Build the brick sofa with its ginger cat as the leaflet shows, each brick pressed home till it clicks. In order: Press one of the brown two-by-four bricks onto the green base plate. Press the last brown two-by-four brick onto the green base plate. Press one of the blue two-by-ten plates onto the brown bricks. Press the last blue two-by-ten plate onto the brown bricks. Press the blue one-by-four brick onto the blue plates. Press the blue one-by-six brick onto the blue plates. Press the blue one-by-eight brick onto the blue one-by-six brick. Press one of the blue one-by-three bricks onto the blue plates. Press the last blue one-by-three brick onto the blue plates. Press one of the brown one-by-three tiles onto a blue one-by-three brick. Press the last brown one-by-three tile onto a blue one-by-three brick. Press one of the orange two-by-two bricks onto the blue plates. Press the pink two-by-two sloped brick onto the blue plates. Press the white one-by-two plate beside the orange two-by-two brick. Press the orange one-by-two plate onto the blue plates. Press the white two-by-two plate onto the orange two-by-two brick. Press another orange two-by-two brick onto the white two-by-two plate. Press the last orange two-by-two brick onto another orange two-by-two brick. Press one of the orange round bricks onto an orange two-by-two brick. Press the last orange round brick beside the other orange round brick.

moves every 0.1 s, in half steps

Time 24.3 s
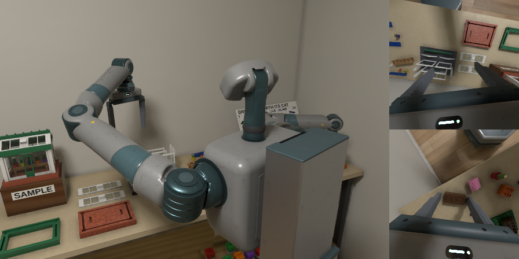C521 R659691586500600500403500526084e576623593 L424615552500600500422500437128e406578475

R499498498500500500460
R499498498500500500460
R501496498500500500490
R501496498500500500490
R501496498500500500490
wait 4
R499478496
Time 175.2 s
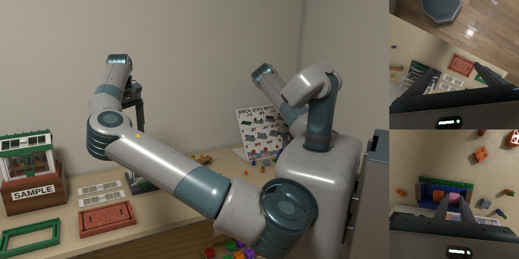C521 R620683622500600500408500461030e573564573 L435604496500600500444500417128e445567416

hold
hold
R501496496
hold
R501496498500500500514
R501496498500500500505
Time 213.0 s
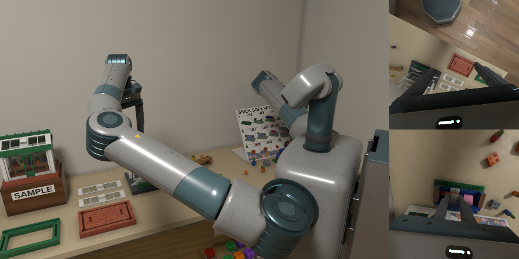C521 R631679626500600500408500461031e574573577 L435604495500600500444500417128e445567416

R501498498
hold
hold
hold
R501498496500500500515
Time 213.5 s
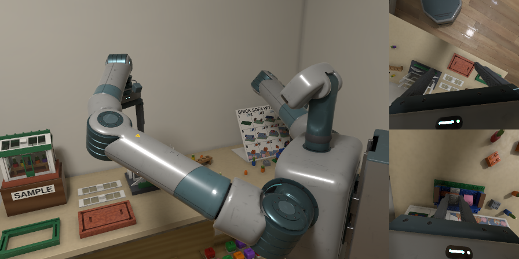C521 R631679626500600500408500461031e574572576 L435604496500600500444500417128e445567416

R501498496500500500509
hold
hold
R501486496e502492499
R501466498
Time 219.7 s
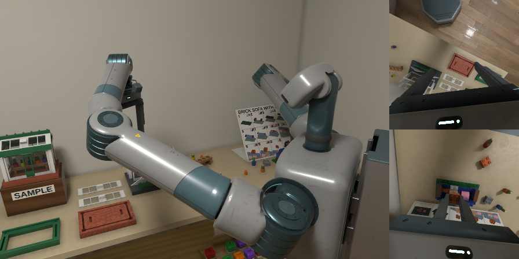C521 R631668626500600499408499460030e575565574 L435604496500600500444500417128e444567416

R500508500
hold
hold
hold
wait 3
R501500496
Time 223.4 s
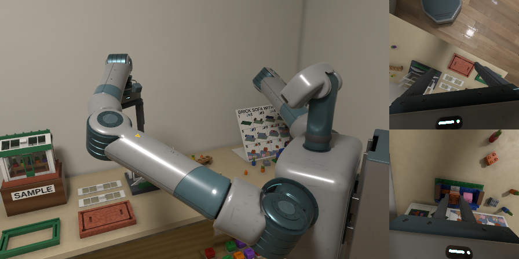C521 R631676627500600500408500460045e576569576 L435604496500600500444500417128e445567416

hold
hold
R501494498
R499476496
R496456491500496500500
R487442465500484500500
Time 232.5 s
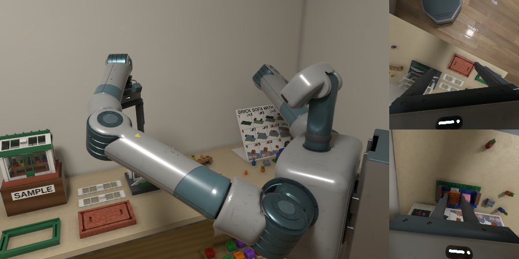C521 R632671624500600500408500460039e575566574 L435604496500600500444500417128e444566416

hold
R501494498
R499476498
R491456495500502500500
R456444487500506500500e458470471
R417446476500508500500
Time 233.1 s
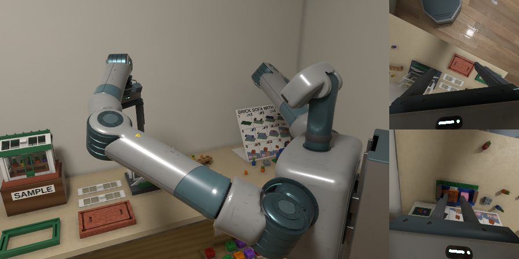C521 R630666624500600500408500461039e573563572 L435604496500600500444500417128e444567416

R388462464500508500500
R378480455500506500496
R378498447500502500500e399490438
R383510442500498500500e405494438
R385518438499496502500e410496435
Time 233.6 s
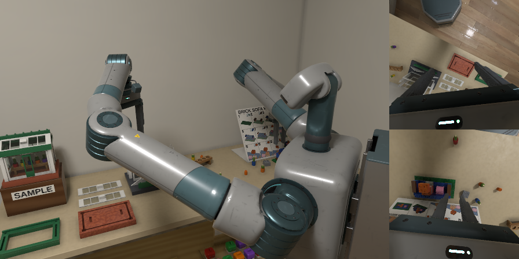C521 R603662614500600500407500464035e551558558 L435605496500600500444500417128e445567416

R385524436499494502500e412504436
R386528434e415510432
R388530435498494499500e418514431
R389534435
R391538436
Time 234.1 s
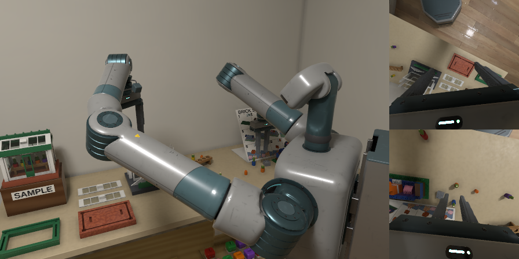C521 R577669600500600500408500461035e532559542 L435604496500600500444500417128e445566416

R397542439499502502500
R406546444499504502500
R431548458499504502500e456532458
R456548473e472530480
R479538486e488524499
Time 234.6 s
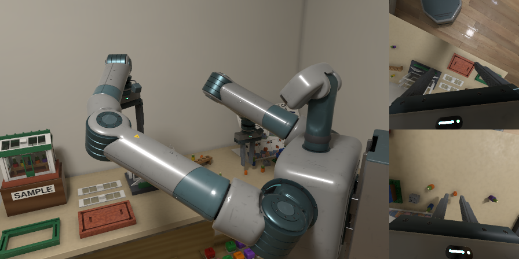C521 R558679590500600500407500463035e519565530 L435604495500600500444500417128e445567416

R493526494
R501512498
hold
hold
hold
hold
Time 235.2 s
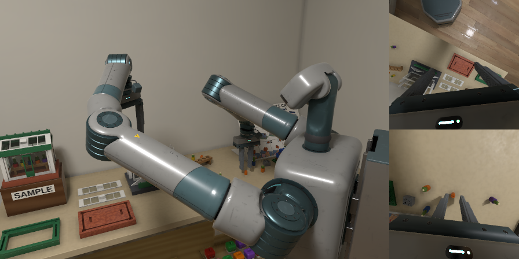C521 R557683589500600500407500463035e519567531 L435604496500600500444500417128e445566416

R504512499
R506524500502502499500
R506532500
R504530499
R502522499
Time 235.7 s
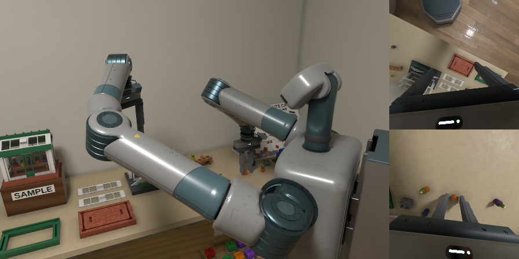C521 R558689589500600500407501464035e518571533 L435604496500600500444500417128e445567416

R502514499
hold
hold
hold
R501498498500500500465
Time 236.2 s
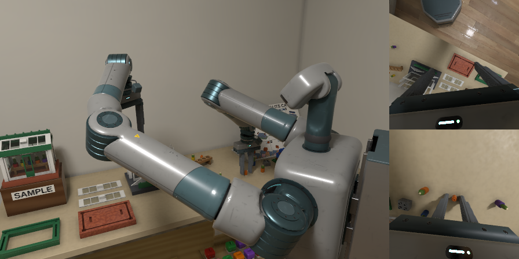C521 R558690589500600501407501464034e518572534 L435604496500600500444500417128e445566416

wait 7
R502498499
hold
hold
R502476499
R508454502
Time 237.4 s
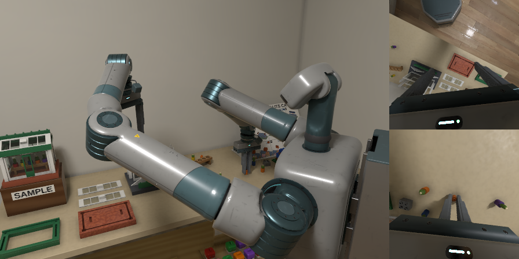C521 R559688589500600500407501463014e518572533 L435604496500600500444500417128e445567416

R528428512e520456502
R556418522499502502500
R583418536499504502500
R600430543
R609440550498504499500
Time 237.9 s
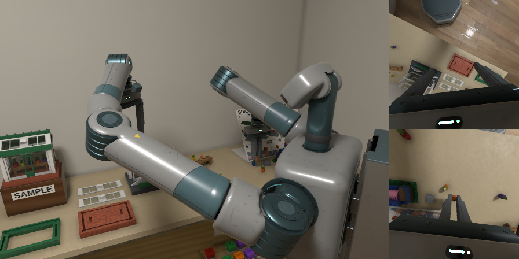C521 R574672597499600500406499465014e527561539 L435604496500600500444500417128e445566416

R611446550e569478563
R612450553501500498500e576480563
R611452555e578484562
R613458557501494498500e580492562
R614464559501490498500
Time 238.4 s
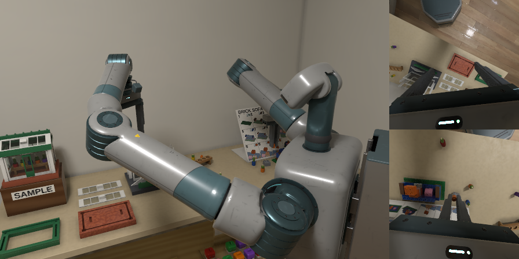C521 R599661609500600499407499464014e545556553 L435604496500600500444500417128e445566416

R616474560502490501500
R617482558502492501500
R614490551
R606498545e585520551
R584510532e570522541
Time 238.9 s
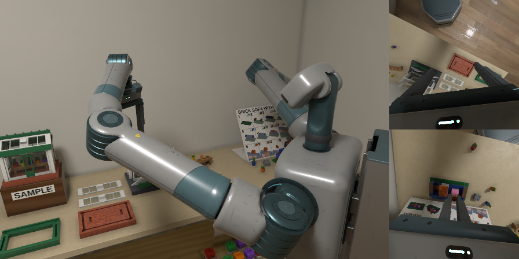C521 R624659622499600499409499459014e566558567 L435604496500600500444500417128e445567416

R560518523502502499500e549522531
R532520511
R513516504
hold
R499504496
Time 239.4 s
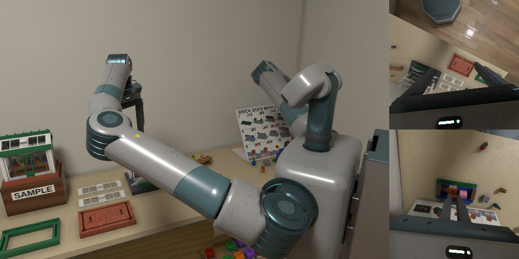C521 R630663625500600500408500460014e573561571 L435604496500600500444500417128e444567416

hold
hold
hold
R501496498
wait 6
R501502496
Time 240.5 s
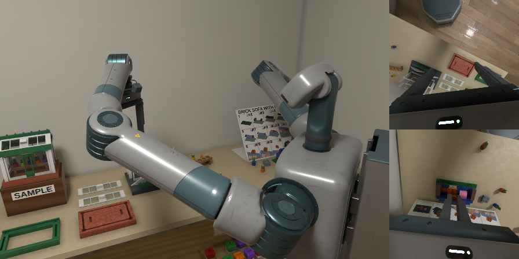C521 R630663625500600500408500460014e573561571 L435604496500600500444500417128e445567416

R501506496
R501510496
R501510498
hold
hold
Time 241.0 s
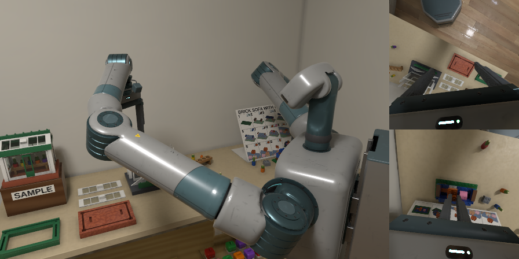C521 R630666625500600500408500460014e573562572 L435604496500600500444500417128e445567416

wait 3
R501502496
R501506496
R501508496
R501510496
hold
hold
R501502498
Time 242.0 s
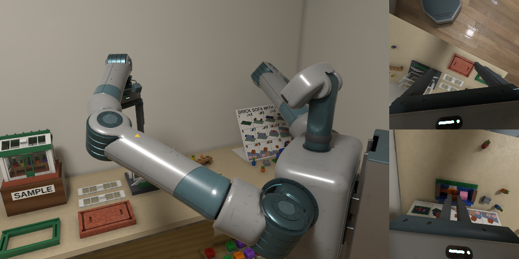C521 R630666624500600500408500460014e573563572 L435604496500600500444500417128e445567416

R501498498
hold
hold
R501498496
hold
hold
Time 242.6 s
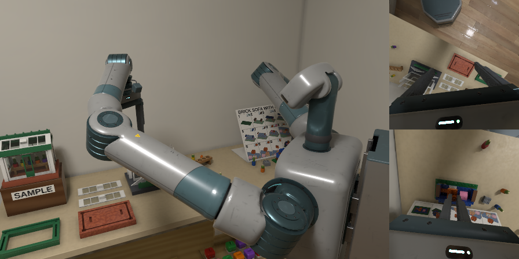C521 R630666624500600500408500460014e573563572 L435604496500600500444500417128e445567416

R501498496500500500514
R501498496500500500509
hold
hold
R501486498
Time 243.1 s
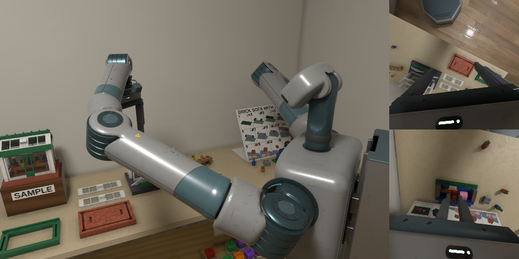C521 R630666624500600500408500460023e573563572 L435604496500600500444500417128e445567416

R499464498
R480446498500496500500
R445438497500492500500e459470470
R409446497500488500500e439472460
R385464496500484500500
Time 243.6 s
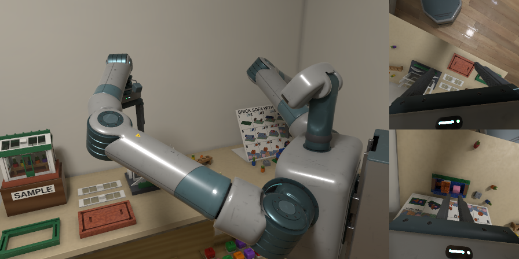C521 R619656624500600500410500456023e567557567 L435604496500600500444500417128e445567416

R374482496500482500505
R371492494500480500500
R371498493500480500497e423506457
R369498492499478502500e429506457
R370500490499474502500e433506456
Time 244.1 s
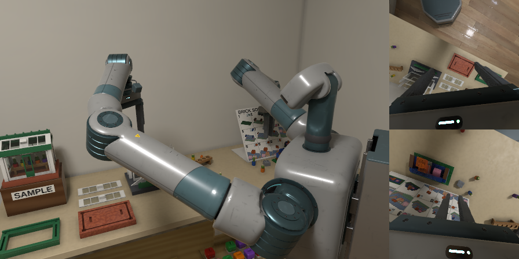C521 R590655624500600500419500442025e549557557 L435604496500600500444500417128e445567416

R370500488499472502500e435510457
R370504490500470500500e439516460
R371508494500470500500e442522463
R371516499500470500500e448530471
R374524506499472502500e455538481
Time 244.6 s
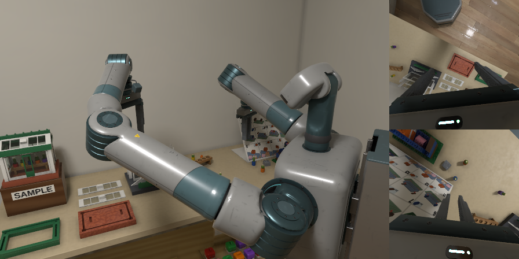C521 R560657623501600500434500425025e535560547 L435604496500600500444500417128e445566416

R378530513499476502500e463546492
R378536519501478502500e467554499
R381542524501480502500e473562507
R382544529501480502500e480568513
R383546531502482501500e486574521
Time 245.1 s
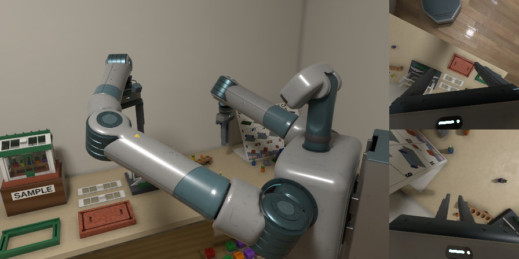C521 R533667628501600499448500414025e528571547 L435604496500600500444500417128e445566416

R385548532502482501500
R389548531501484502500
R396548531501484502500
R414546525501488502500
R437544517501490502500
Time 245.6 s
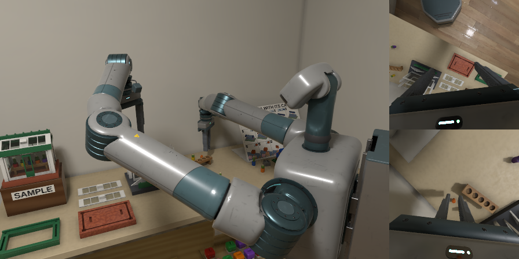C521 R510677635501600500458500409025e528590553 L435604496500600500444500417128e445566416

R466536509
R486526504
R498514501
R501506498
hold
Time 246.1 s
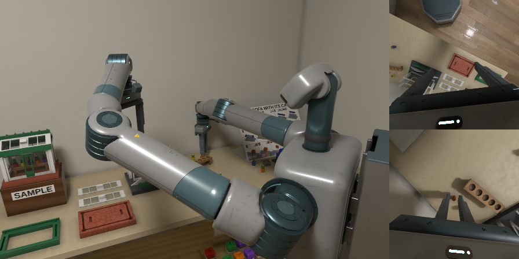C521 R506683636500600500460500408025e529597556 L435604496500600500444500417128e445566416

R501498496
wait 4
R503496497
hold
hold
hold
R497502497
R492506498
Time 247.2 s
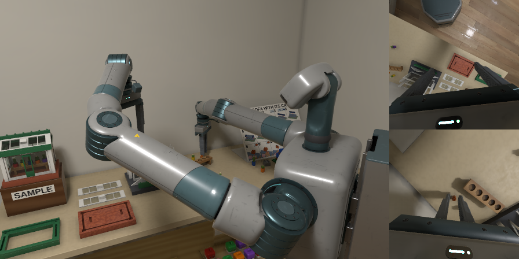C521 R506683636500600500460500408025e529597556 L435604496500600500444500417128e445566416

R492516498
R496522499
R499526498
R501522498e512524516
R501518496
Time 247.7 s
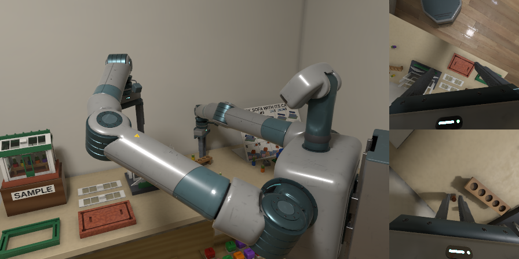C521 R504689637500600500460500408025e530601557 L435604496500600500444500417128e445566416

R501510496
R501504496
hold
hold
R503498497500500500474
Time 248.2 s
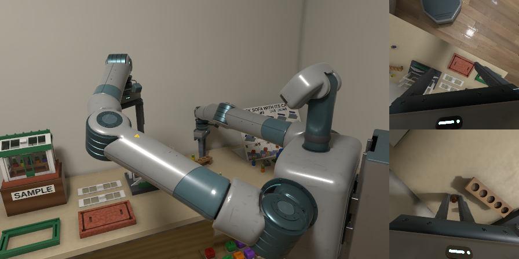C521 R504690637500600500460500408025e531602558 L435604496500600500444500417128e445566416

hold
hold
R501496496
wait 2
R501476496
R505452495
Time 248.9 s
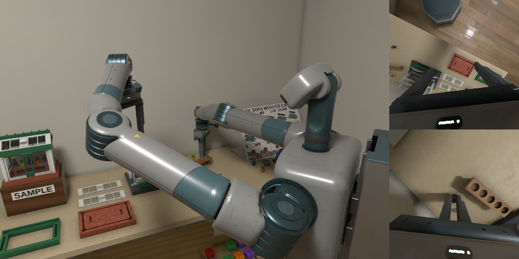C521 R504690637500600500460500408014e531602558 L435604496500600500444500417128e445566416

R524424490500496500500
R549410483500494500500e490422478
R576412474500490500500e488408470
R597426467500488500500e492410469
R612444463499488498500e499420473
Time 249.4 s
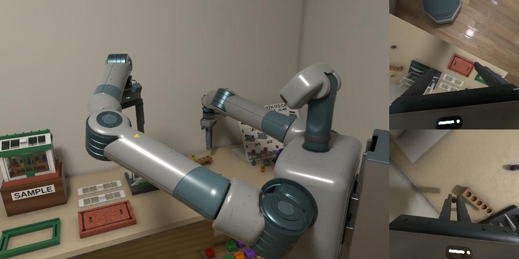C521 R513674634499600500464500407014e528583551 L435604496500600500444500417128e445566416

R620458465499486498500e510428480
R622468464499486498500e516436488
R625474463499486498500e521442491
R627476463499484498500e526446497
R627478463501484498500e532448503
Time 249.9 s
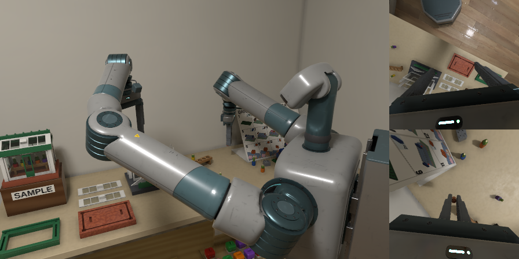C521 R543665626499600500476500403014e532566547 L435604496500600500444500417128e445566416

R626478465501484498500e540450507
R626478465501482498500
R628476468499480498500
R627474470498480499500
R626472475498476499500e567454521
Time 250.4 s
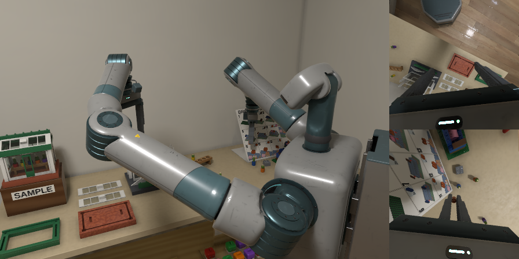C521 R571661619500600500490500400014e543553549 L435604496500600500444500417128e445567416

R626470480500472500500e574454523
R626468490501468498500e582458525
R625468500501464498500
R626472511501464498500
R626480519501466498500
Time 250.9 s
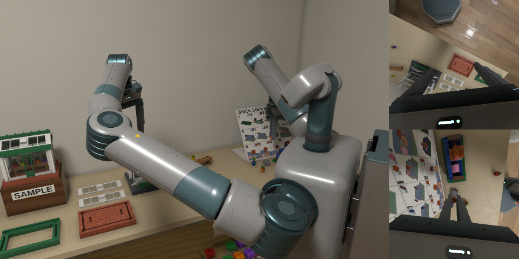C521 R600654618500600500516500401014e563543555 L435604496500600500444500417128e445567416

R626492523501470498500
R625498527501474498500
R620504526500478500500e596514542
R609506525500480500500e592516536
R586512520502484499500
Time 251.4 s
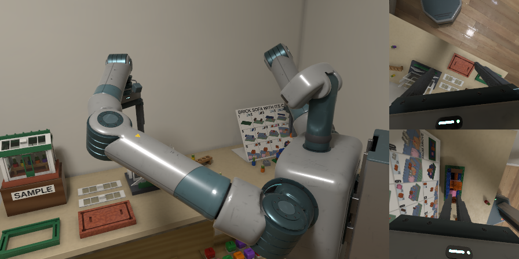C521 R625654624500600499534499406014e586544564 L435604496500600500444500417128e445567416

R559518513502490499500
R530518504
R512514501
R502508499
hold
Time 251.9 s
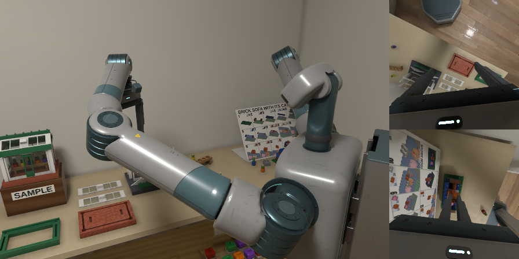C521 R635658626500600500540500408014e592547567 L435604496500600500444500417128e444567416

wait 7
R499498498
hold
hold
hold
R502500499
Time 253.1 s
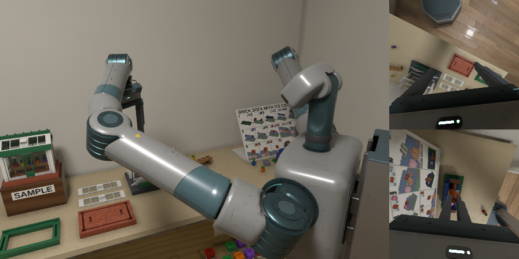C521 R635659626500600500540500408014e592547567 L435604496500600500444500417128e445567416

R504504501
R504520501
R502534501
R501534498
R501520496
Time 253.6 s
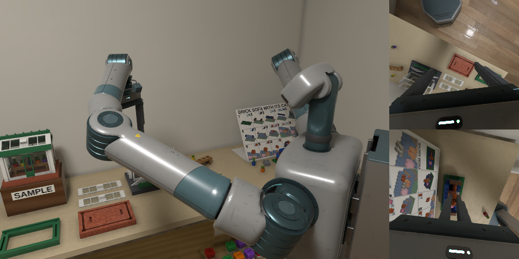C521 R635664627500600500540500408014e593550570 L435604496500600500444500417128e445567416

R497508495
R495502495
R495500495
R497500497
hold
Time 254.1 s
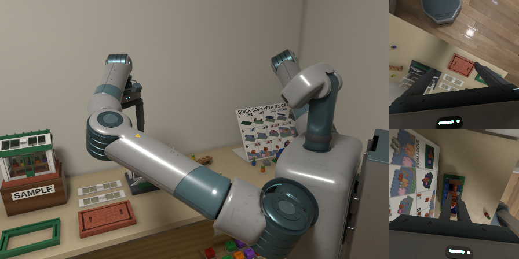C521 R634665627500600500540500408014e592550570 L435604496500600500444500417128e444567416

R501500498
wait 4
R503498497
hold
R505498497
R505502497
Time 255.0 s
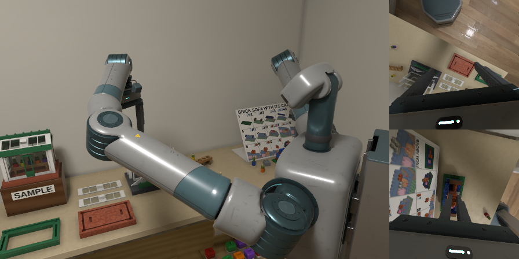C521 R634666627500600500540500408014e593550570 L435604496500600500444500417128e445567416

R503506497
R501508496
R501510498
hold
hold
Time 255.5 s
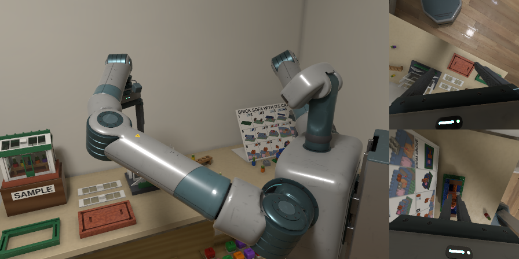C521 R635667627500600500540500408014e593551570 L435604496500600500444500417128e445567416

R503502497
R503498497
hold
hold
hold
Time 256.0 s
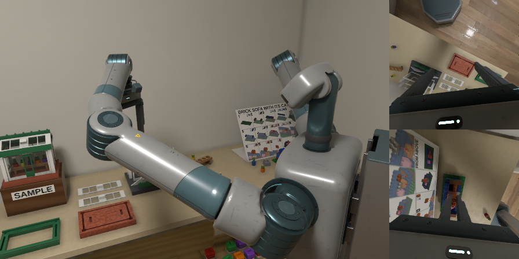C521 R635667627500600500540500408014e593551570 L435604496500600500444500417128e445567416

R501498498500498500514
R501498498500498500509
hold
hold
R499494496
R499478496
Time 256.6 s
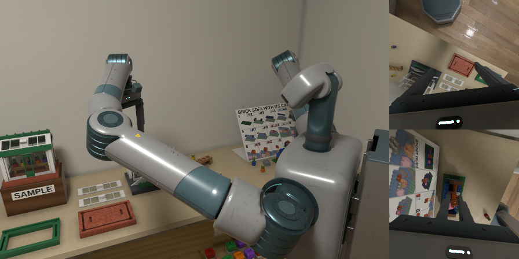C521 R635667627500600500540500408023e593551570 L435604496500600500444500417128e445567416

R504458499500502500500e496486491
R521432506500508500500e505482489
R542416514500514500500e517484492
R563412518500512500500e532490497
R579416520e548496501
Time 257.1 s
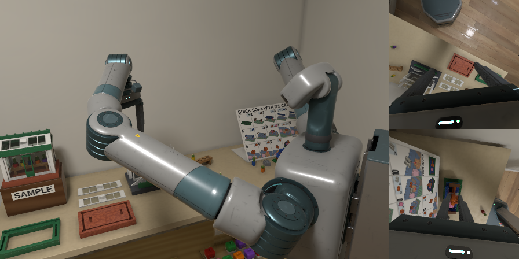C521 R641652629500600500535500406023e596547568 L435604496500600500444500417128e444566416

R588422519500498500500e562500503
R589432517500490500540e568504503
R578448512500488500540
R558466508500492500540
R534482504501496498526
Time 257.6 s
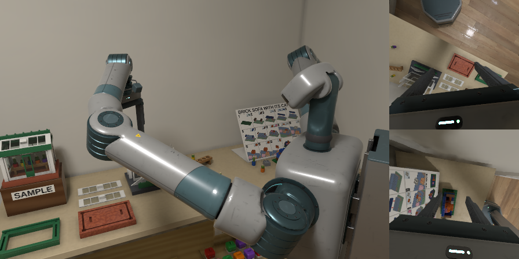C521 R659639633499600499539500408075e610547568 L435604496500600500444500417128e444567416

hold
hold
hold
hold
hold
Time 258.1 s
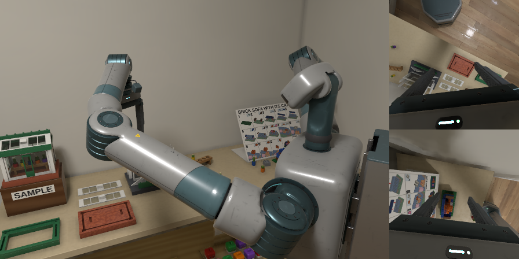C521 R661638633501600500540499408089e611547568 L435604496500600500444500417128e444567416

hold
hold
hold
hold
hold
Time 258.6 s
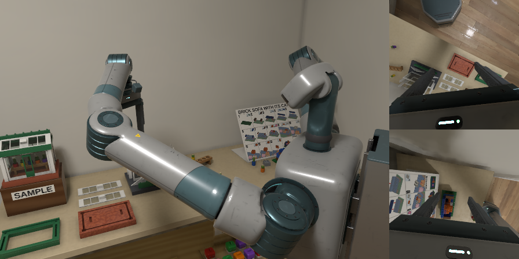C521 R661638633501600500540499408089e611547568 L435604496500600500444500417128e444567416

done
